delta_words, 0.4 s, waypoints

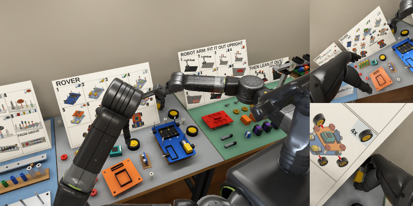R 16 739 871, -9 99 -6, -56 0 83, 36, tips 15 12 124, 15 81 125, 6 44 68, -10 40 61, -21 40 55. L -104 479 452, 0 100 0, 48 0 -88, 96, tips 15 12 123, 21 -106 124, 4 -106 125, -13 -107 122, -28 -104 102. Base. Camera 758, 0 64 77, 100 0 0

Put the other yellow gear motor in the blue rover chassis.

R up 6 near 1 close 15t501521497i502479496m500500495r500501497l500501497 L right 0 tipaway 0 B500500500
